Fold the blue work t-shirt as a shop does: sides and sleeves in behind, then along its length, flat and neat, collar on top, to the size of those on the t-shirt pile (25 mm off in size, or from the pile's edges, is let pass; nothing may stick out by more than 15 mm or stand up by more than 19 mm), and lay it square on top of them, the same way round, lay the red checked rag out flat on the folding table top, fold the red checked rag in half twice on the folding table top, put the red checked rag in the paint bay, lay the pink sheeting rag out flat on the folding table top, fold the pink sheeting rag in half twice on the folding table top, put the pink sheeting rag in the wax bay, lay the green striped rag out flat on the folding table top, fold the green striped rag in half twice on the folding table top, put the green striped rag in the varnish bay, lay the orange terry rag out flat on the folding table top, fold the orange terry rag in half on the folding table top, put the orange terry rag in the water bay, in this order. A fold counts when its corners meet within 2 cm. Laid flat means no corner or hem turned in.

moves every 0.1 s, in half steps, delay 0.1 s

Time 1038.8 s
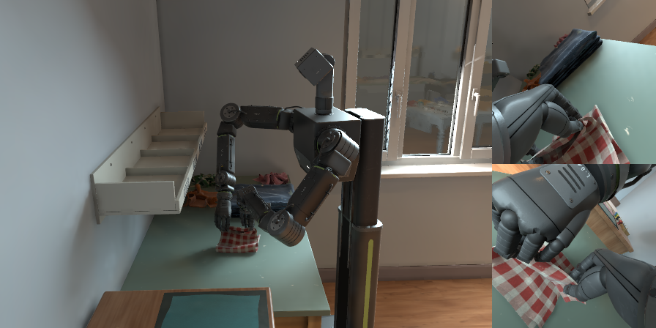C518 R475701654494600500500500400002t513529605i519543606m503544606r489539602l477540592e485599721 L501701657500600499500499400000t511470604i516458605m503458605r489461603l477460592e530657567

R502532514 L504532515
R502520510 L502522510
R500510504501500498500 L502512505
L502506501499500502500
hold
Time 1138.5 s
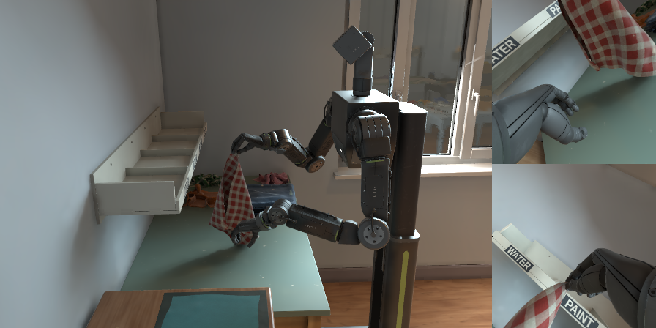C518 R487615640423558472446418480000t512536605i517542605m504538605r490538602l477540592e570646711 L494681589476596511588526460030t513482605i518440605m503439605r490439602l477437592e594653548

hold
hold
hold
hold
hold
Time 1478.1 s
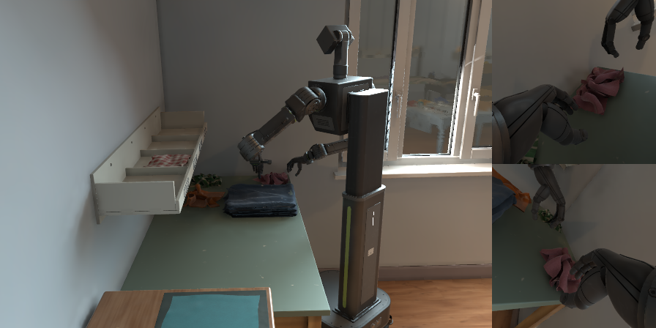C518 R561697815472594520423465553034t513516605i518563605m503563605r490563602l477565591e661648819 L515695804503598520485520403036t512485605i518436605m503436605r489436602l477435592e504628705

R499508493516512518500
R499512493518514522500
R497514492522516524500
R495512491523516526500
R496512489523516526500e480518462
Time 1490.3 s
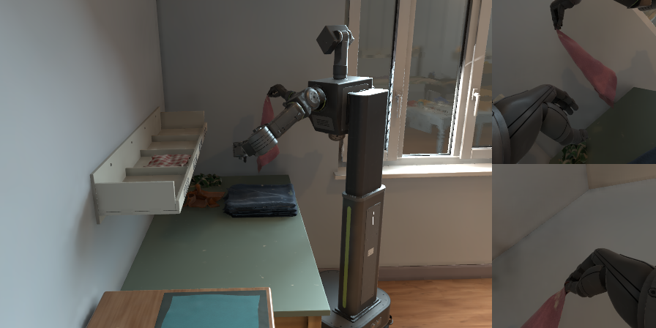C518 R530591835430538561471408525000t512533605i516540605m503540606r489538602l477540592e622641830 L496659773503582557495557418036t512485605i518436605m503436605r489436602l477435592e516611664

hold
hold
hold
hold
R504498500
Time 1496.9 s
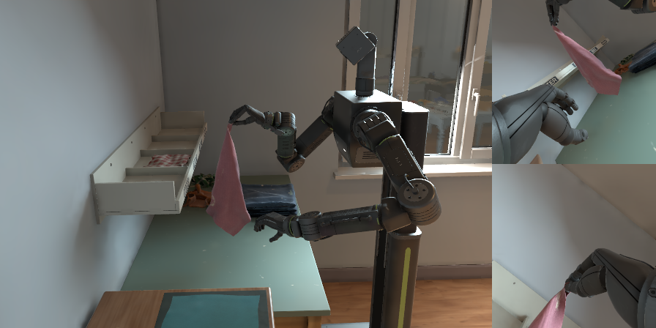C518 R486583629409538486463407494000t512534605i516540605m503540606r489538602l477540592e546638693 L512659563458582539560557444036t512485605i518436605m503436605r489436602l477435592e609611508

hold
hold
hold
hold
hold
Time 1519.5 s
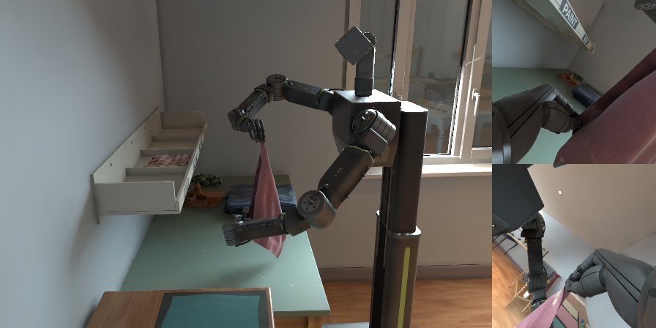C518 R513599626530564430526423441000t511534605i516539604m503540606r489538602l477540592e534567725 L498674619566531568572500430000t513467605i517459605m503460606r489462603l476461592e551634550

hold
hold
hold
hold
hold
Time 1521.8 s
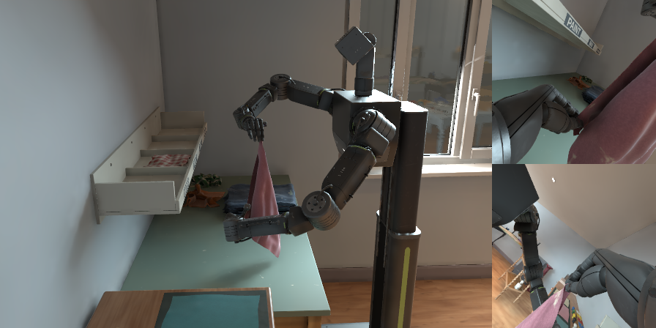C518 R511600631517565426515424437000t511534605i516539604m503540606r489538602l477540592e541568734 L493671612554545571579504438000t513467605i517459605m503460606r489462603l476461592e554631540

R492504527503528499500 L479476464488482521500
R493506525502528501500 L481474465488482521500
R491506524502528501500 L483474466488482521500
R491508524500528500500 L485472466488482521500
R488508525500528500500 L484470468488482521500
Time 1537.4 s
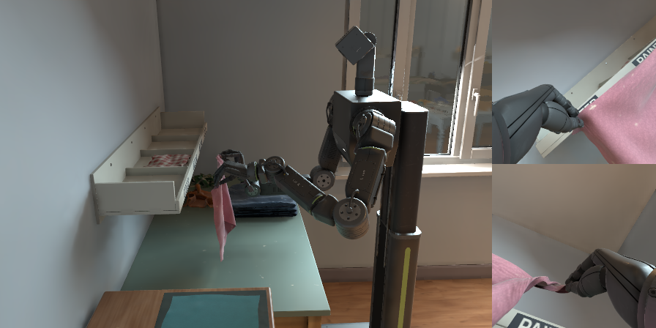C518 R475625662413463466535407513000t511534605i516539604m503539606r489538602l477540592e577656677 L474624588429570513569572488000t513467605i517459605m503461605r489462603l476461592e571631527

hold
hold
hold
hold
hold
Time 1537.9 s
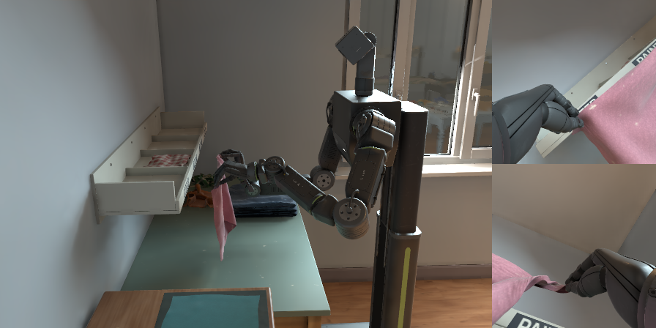C518 R475625662413463466535407513000t511534605i516539604m503539606r489538602l477540592e577656677 L474624588429570513569572488000t513467605i517459605m503461605r489462603l476461592e571631527

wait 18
R500498504511488501500e491500547
R499498506520478500500e482496591
R498498508530470503500e471486623
R500498509535468505500e463474626
R500498509540472510500e458468609
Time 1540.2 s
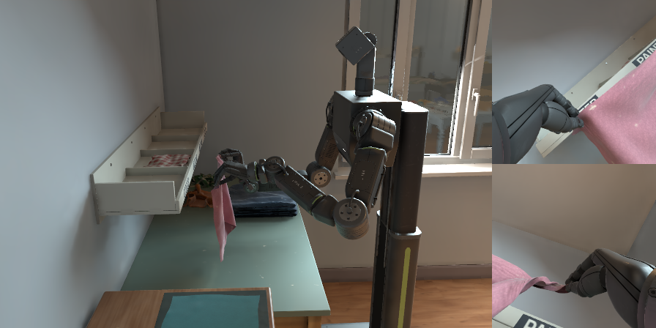C518 R475625663421469447535406503000t511534605i516539604m503539606r489538602l477540592e573654694 L474624589429570513569572488000t513467605i517459605m503461605r489462603l476461592e571631527

R501498507540476514500
R502498505540480519500
R501498503539486525500
R501498503537496529500
R501498503537506530500
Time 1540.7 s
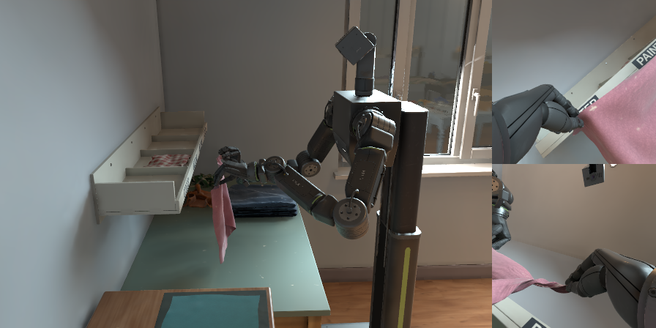C518 R475625663431474432548414484000t510534605i516539604m503539606r489538602l477540592e565647707 L474624588429570513569572488000t513467605i517459605m503461605r489462603l476461592e571631527

R502498501534512531500
R503498499533514533500
R504498500533514533500
R504498500533514533500
R504498502533514533500
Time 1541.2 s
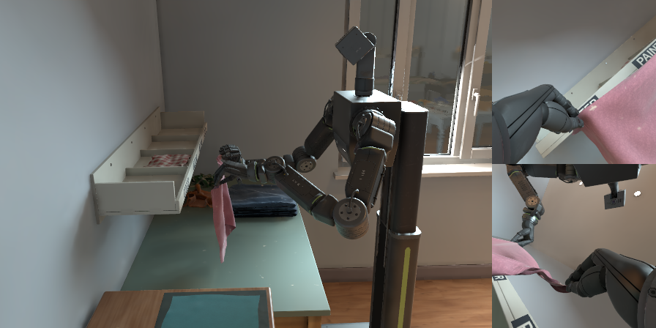C518 R475625663431474433563433461000t510535605i516539604m503539606r489538602l477540592e562645711 L474624588429570513569572488000t513467605i517459605m503461605r489462603l476461592e571631527

R502498501533514533500
R502498501536514532500
R502498501536512532500
R504498502536512532500
R504498502534512531500
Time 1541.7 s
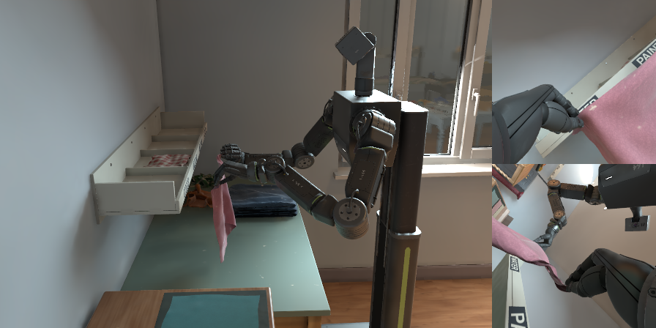C518 R475625663430474433571462441000t510535605i516539604m503539606r489538602l477540592e561642716 L474624589429570513569572488000t513467605i517459605m503461605r489462603l476461592e571631527

R504498502533512533500
R502498501533512533500
R503498499535512534500
R503498499536512532500
R503498499536514532500
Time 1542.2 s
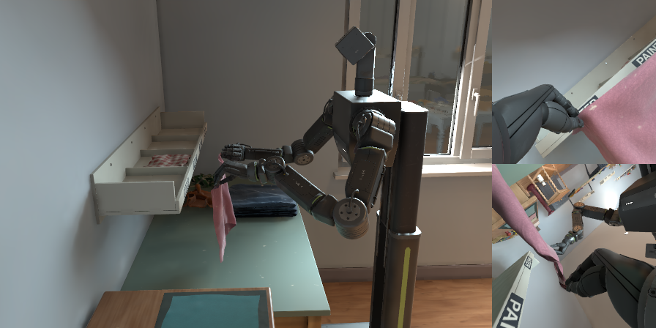C518 R475624663431474433570495429000t510535605i516539604m503539606r489538602l477540592e562639721 L474624589429570513569572488000t513467605i517459605m503461605r489462603l476461592e571631527

R502498501534514531500
R502498501533512533500
R502498501533512533500
R502498501535512534500
R502500501536514532500
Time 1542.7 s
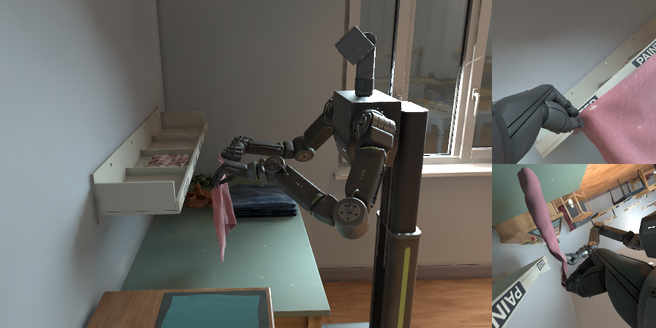C518 R475624663431474433561528426000t510535605i516539604m503539606r489538602l477540592e563636726 L474624589429570513569572488000t513467605i517459605m503461605r489462603l476461592e571631527

R504500500536512532500 L503498499
R504500500534512531500
R504498500533512533500
R504498500533512533500
R504498500535512534500
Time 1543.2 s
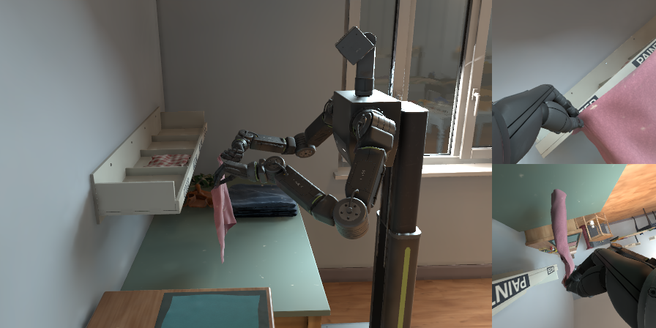C518 R475624663431474433542561433000t510535605i516539604m503539606r489538602l477540592e565634730 L474624589429570513569572488000t513467605i517459605m503461605r489462603l476461592e571631527

R504498500535512534500
R502498501535514534500
R502498501534514531500
R502498501534514531500
R503498499534512531500e507490512
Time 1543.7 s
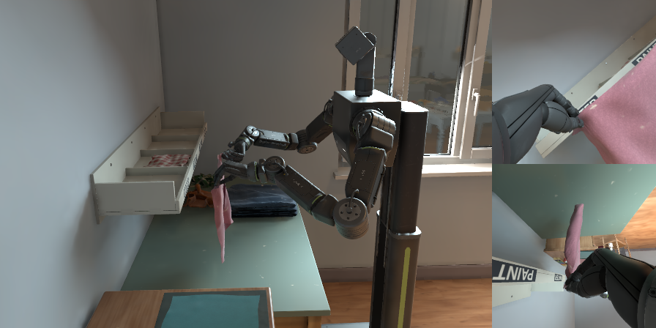C518 R475624663430474433519583448000t510535605i516538604m503539606r489538602l477540592e567630735 L474624589429570513569572488000t513467605i517459605m503461605r489462603l476461592e571631527

R503496499533512533500
R503498499533512533500
R503498499533512533500
R503498499533512533500
R503498499535514534500
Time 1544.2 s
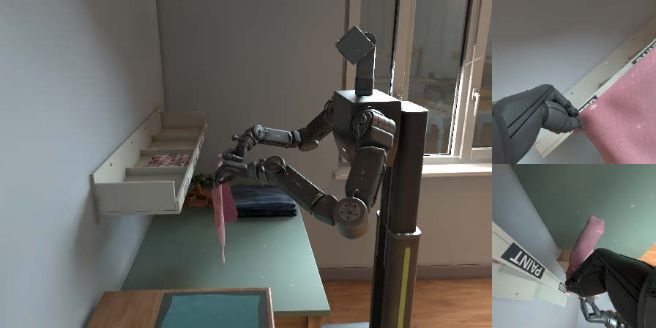C518 R475624663431474433496594467000t510535605i516538604m503539606r489538602l477540592e569629737 L474624589429570513569572488000t513467605i517459605m503461605r489462603l476461592e571631527

R502498501532514530500
R504498502523510522500
hold
R503498499505502504500
hold
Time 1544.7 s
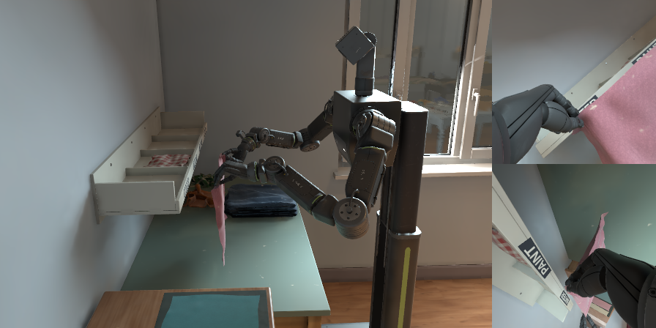C518 R475624663431474433481596482000t509535605i516538604m503540606r489538602l477540592e570630737 L474624588429570513569572488000t513467605i517459605m503461605r489462603l476461592e571631527

hold
hold
hold
hold
hold
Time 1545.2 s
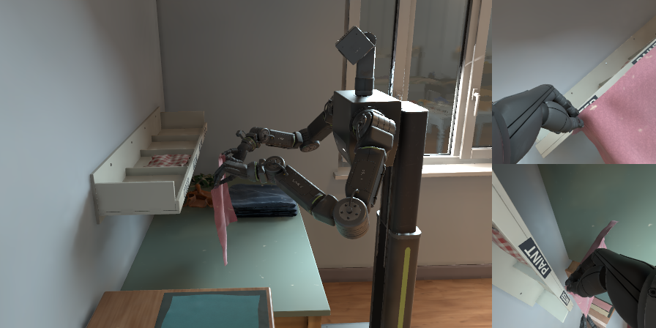C518 R475624663431474433481596482000t509535605i516538604m503540606r489538602l477540592e570630737 L474624589429570513569572488000t513467605i517459605m503461605r489462603l476461592e571631527

hold
hold
hold
hold
hold
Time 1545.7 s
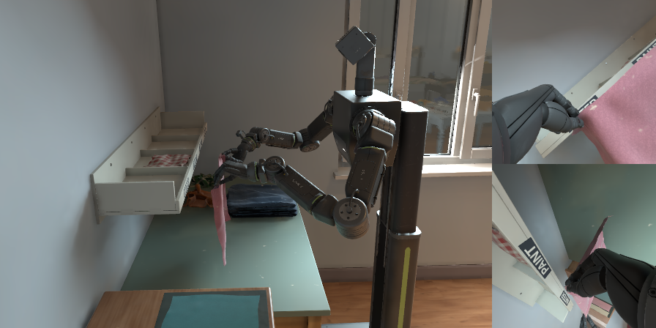C518 R475624663431474433481596482000t509535605i516538604m503540606r489538602l477540592e570630737 L474624588429570513569572488000t513467605i517459605m503461605r489462603l476461592e571631527

hold
hold
hold
hold
hold
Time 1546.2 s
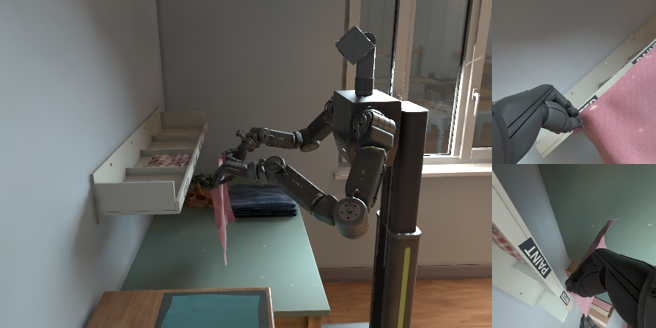C518 R475624663431474433481596482000t509535605i516538604m503540606r489538602l477540592e570630737 L474624588429570513569572488000t513467605i517459605m503461605r489462603l476461592e571631527

hold
hold
hold
hold
hold
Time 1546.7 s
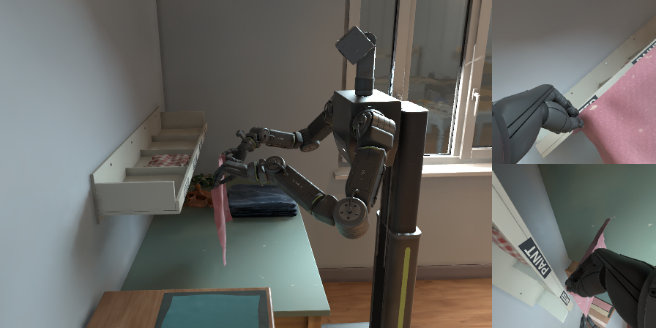C518 R475624663431474433481596482000t509535605i516538604m503540606r489538602l477540592e570630737 L474624589429570513569572488000t513467605i517459605m503461605r489462603l476461592e571631527

hold
hold
hold
hold
hold
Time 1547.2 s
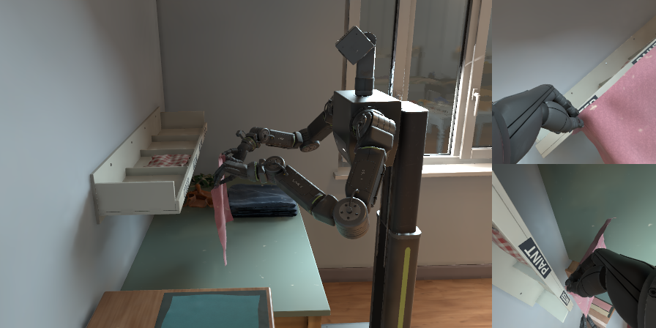C518 R475624663431474433481596482000t509535605i516538604m503540606r489538602l477540592e570630737 L474624589429570513569572488000t513467605i517459605m503461605r489462603l476461592e571631527

hold
hold
hold
B496500500
B486501500
R506496501 B474501500
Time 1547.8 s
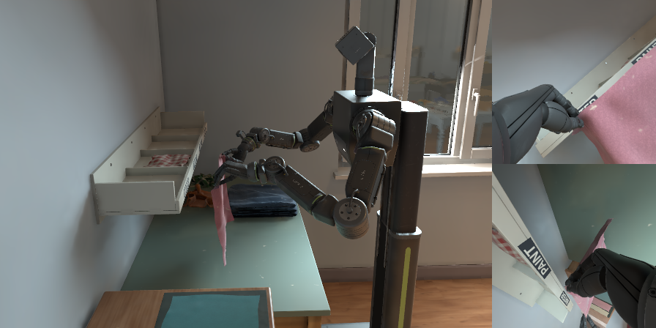C518 R477625663431474433481597482000t509535605i516538604m503540606r489538602l477540592e572630737 L476625588430570513569571488000t513467605i517459605m503461605r489462603l476461592e574631527

B464501500
B454501500
B445502500
B439503500
B435503500
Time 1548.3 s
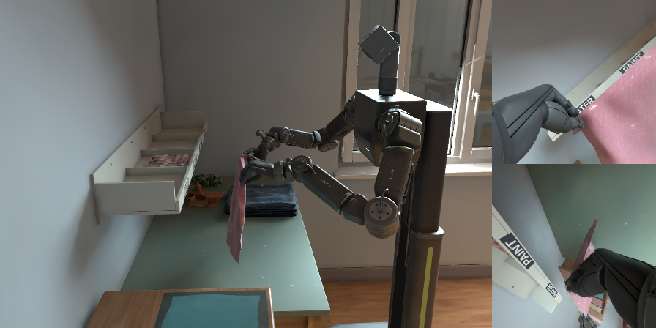C518 R506624663431474433481596482000t509535605i516538604m503540606r489538602l477540592e598630737 L505624588429570513569572488000t513467605i517459605m503461605r489462603l476461592e599631526

B433502500
B433502500
B435503500
B439503500
B445502500
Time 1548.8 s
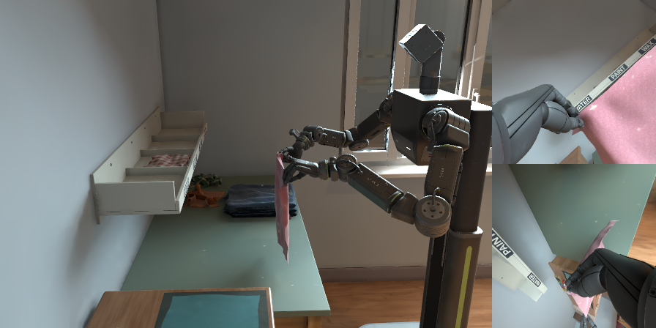C518 R538624662431474433481596482000t509535605i516538604m503540606r489538602l477540592e632630736 L537624588429569513568572488000t513467605i517459605m503461605r489462603l476461592e633631526

B453501500
B463501500
B474501500
B485501500
hold
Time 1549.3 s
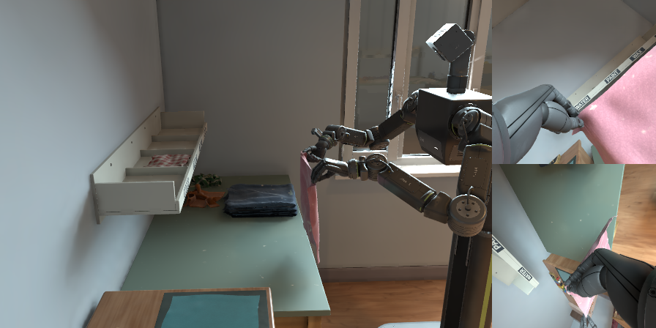C518 R556624662431473433481596482000t509535605i516538604m503540606r489538602l477540592e650630736 L555624588429569513568572488000t513467605i517459605m503461605r489462603l476461592e651631526

hold
hold
hold
hold
hold
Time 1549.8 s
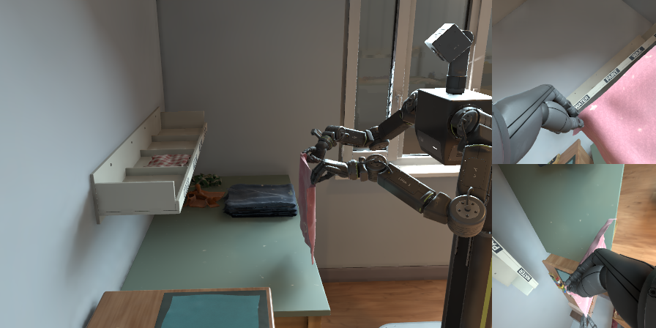C518 R555624662431474433481596482000t509535605i516538604m503540606r489538602l477540592e650630736 L554624588429570513569572488000t513467605i517459605m503461605r489462603l476461592e651631526

hold
hold
hold
hold
hold
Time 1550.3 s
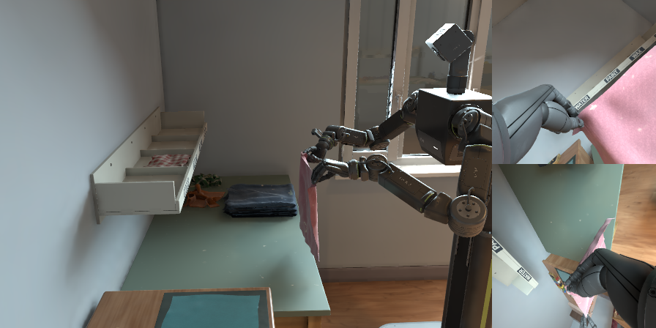C518 R555624662431474433481596482000t509535605i516538604m503540606r489538602l477540592e650630736 L554624588430570513569572488000t513467605i517459605m503461605r489462603l476461592e651631526

hold
hold
hold
hold
hold
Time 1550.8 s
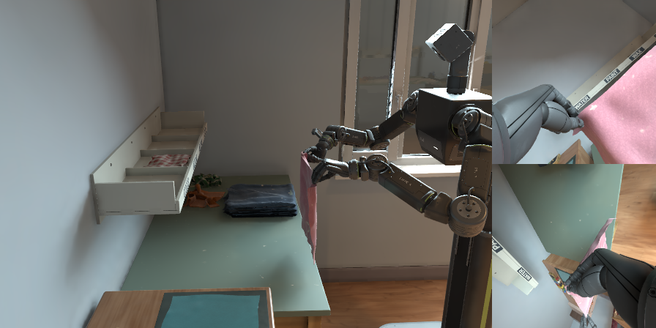C518 R555624662431474433481596482000t509535605i516538604m503540606r489538602l477540592e650630736 L554624588429570513569572488000t513467605i517459605m503461605r489462603l476461592e651631526

hold
hold
hold
hold
hold
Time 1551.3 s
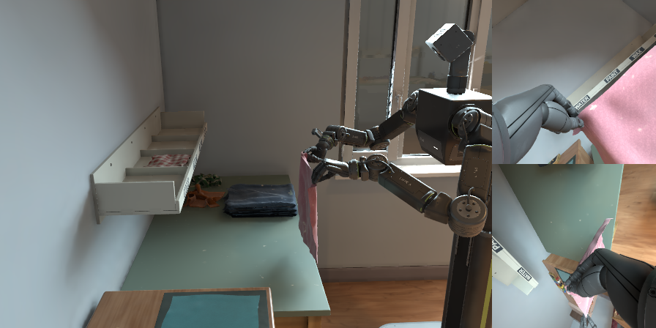C518 R555624662431474433481596482000t509535605i516538604m503540606r489538602l477540592e650630736 L554624588429570513569572488000t513467605i517459605m503461605r489462603l476461592e651631526

hold
hold
hold
hold
hold
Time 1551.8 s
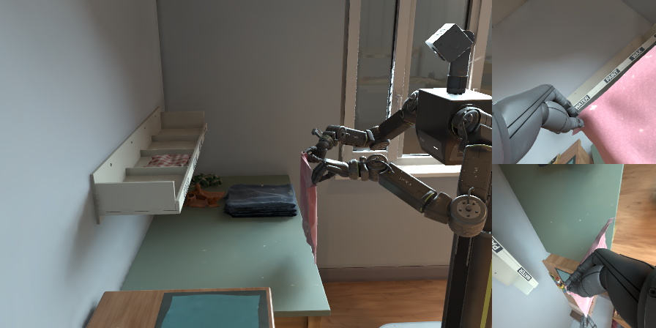C518 R555624662431474433481596482000t509535605i516538604m503540606r489538602l477540592e650630736 L554624588429570513569572488000t513467605i517459605m503461605r489462603l476461592e651631526

hold
hold
hold
hold
hold
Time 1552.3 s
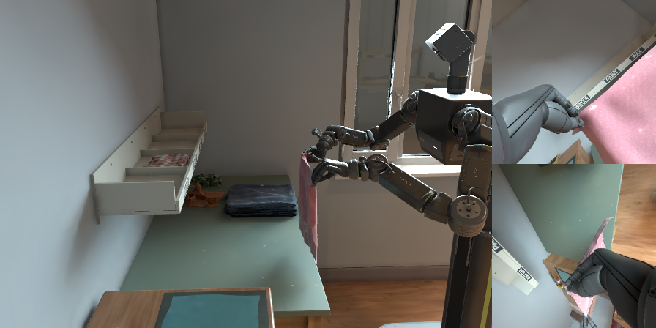C518 R555624662431474433481596482000t509535605i516538604m503540606r489538602l477540592e650630736 L554624588429570513569572488000t513467605i517459605m503461605r489462603l476461592e651631526

hold
hold
hold
hold
hold
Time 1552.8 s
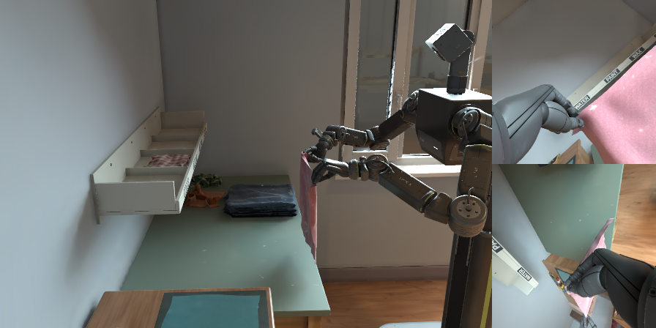C518 R555624662431474433481596482000t509535605i516538604m503540606r489538602l477540592e650630736 L554624588430570513569572488000t513467605i517459605m503461605r489462603l476461592e651631526

hold
R509498500 L509498500499500497500
R518498500501500498500 L518500500499500493500
R533498500504500497500 L529500498498500486500
R546498501504500495500 L541498497496500480500
R557498500507500494500 L551498495495502473500
R565502502508500493500 L560498495493502468500
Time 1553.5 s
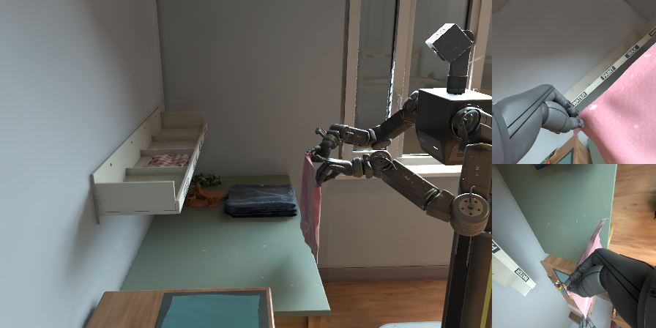C518 R562624662430477433483597484000t509535605i516538604m503539606r489538602l477540592e654629738 L560624587437577512575564487000t513467605i517459605m503461605r489462603l476461592e652628523

R567510503511500490500 L564506495492502465500
R567522503512498488500 L565518497492500465500
R560538504515498487500 L558538498493500468500
R551554504514500484500 L547556500494500471500
R534568503514500484500 L529570498494500475500
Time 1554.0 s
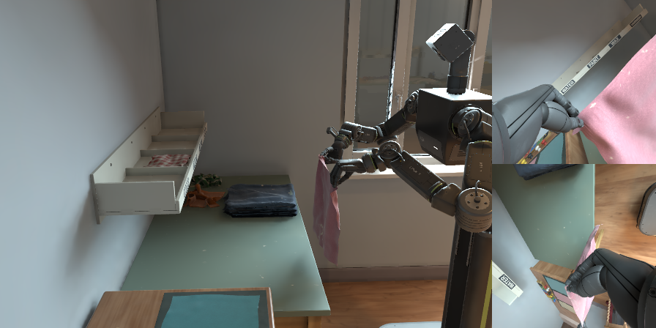C518 R574630663429489431491599493000t509535605i516538604m503539606r489538602l477540592e661627743 L572630587456589508588545484000t513467605i517459605m503461606r489462603l476461592e653624519

R522576501514500484500 L516580499497500479500
R511580501513500486500 L507582499497500483500e512512503
R507584499513500486500 L504584500498500486500
R504582500512500488500 L504584500496500489500
R504582500512500488500 L507584499498500490500
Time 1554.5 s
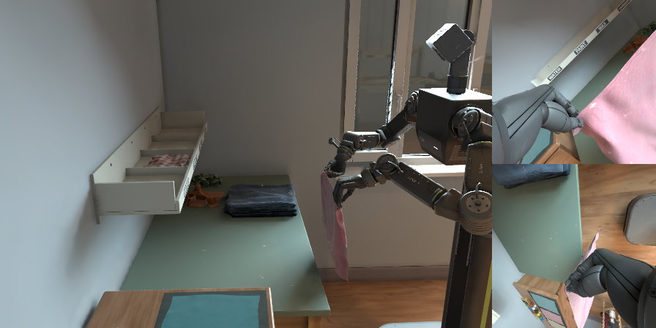C518 R577647663428502430501600502000t510535605i516538604m503539606r489538602l477540592e663630741 L574647587467594506593533483000t513466605i517459605m503460606r489462603l476461592e656627520

R504582502511500490500 L506584501498500490500
R502582501511500490500 L505584503
R502584501510500489500 L503582504499500493500
R502582501510500487500 L502580501497500492500
R503582499512500488500 L501580498498500490500
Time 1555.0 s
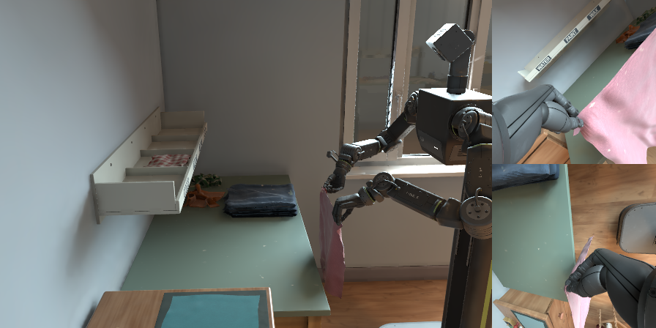C518 R577666663429514431510599510000t510535605i516538604m503539606r489538602l477540592e664634737 L575666587474596505595527482000t513466605i517459605m503460606r489462603l476461592e659632523

R503582499512500488500 L499582497498500490500
R502582501512500488500 L499584497498500490500
R500582500513500486500 L498584499497500488500e493518521
R496582500513500486500 L495584502498500486500e487516523
R489580499514502484500 L486582502496500485500
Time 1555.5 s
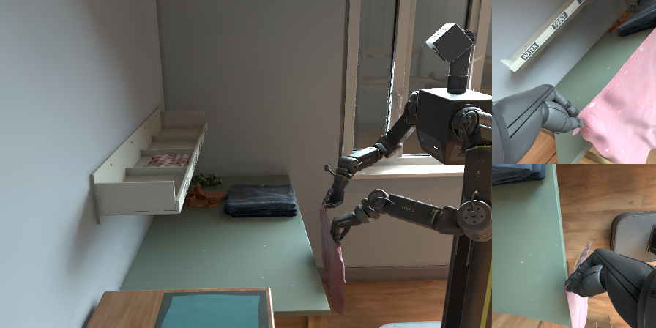C518 R576684663431526432518596519000t510535605i516538604m503539606r489538602l477540592e662639731 L574684587482598503597518482000t513466605i517459605m503460606r489462603l476461592e658636527

R478574501516502485500 L476578504497500483500
R469568501516500485500 L465574504497500483500
R455558501516500485500 L451564501496500480500
R440546501513500486500 L438552500496500480500
R427534501511500490500 L428538499495500482500
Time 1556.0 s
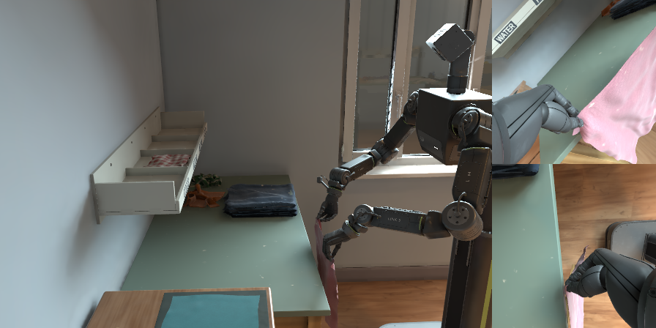C518 R569697663434539436527592527000t510535605i516538604m503539606r489538602l477540592e653642723 L567698587494600501598506482000t513466605i517458605m503460606r489462603l476461592e650639536

R422524501509500491500 L423526499497500483500
R427514501 L427514501497500488500
R436506499504502495500 L433506502498500490500
R452502500504502497500 L450502503499500493500
R466500502 L463500503498500495500
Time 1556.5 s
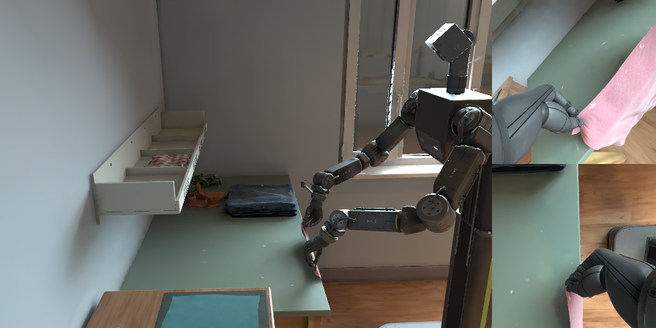C518 R554701663436544437531590531000t510535605i516538604m503539606r489538602l477540592e640642713 L552702587504600500598496481000t513466605i517458605m503460606r489462603l476461592e636636546

hold
hold
R500498500
hold
hold
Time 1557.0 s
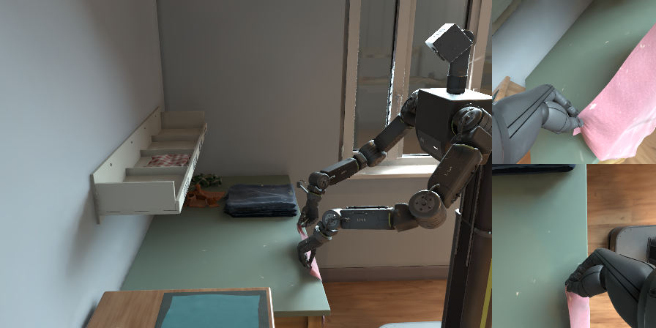C518 R552701663436545438532589532000t510535605i516538604m503539606r489538602l477540592e638641712 L550702587506600499598494481000t513466605i517458605m503460606r489462603l476461592e633635548

hold
hold
hold
hold
hold
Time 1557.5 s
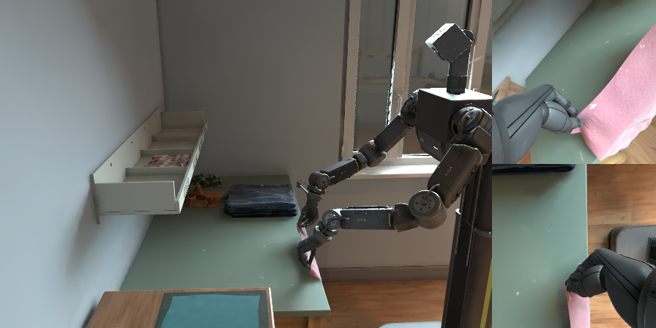C518 R551701663436545438532589532000t510535605i516538604m503539606r489538602l477540592e638641712 L549702587506600499598494481000t513466605i517458605m503460606r489462603l476461592e633636548

hold
hold
hold
hold
hold
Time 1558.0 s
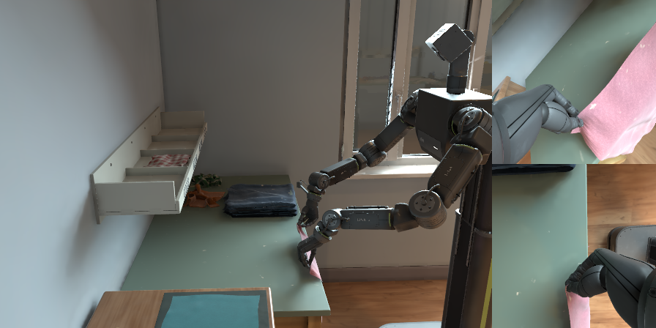C518 R551701663436545438532589532000t510535605i516538604m503539606r489538602l477540592e638641712 L549702587506600499598494481000t513466605i517458605m503460606r489462603l476461592e633636548

hold
hold
hold
hold
hold
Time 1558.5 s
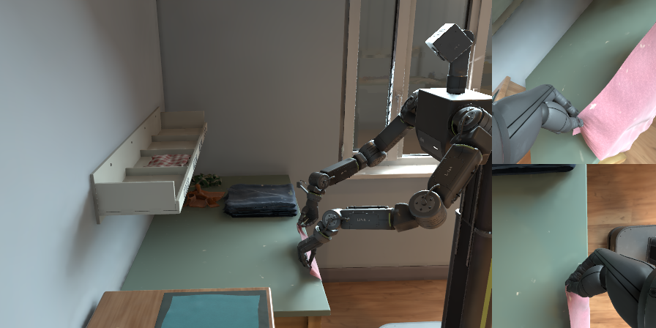C518 R551701663436545438532589532000t510535605i516538604m503539606r489538602l477540592e638641712 L549702587506600499598494481000t513466605i517458605m503460606r489462603l476461592e633636548

hold
hold
hold
hold
hold
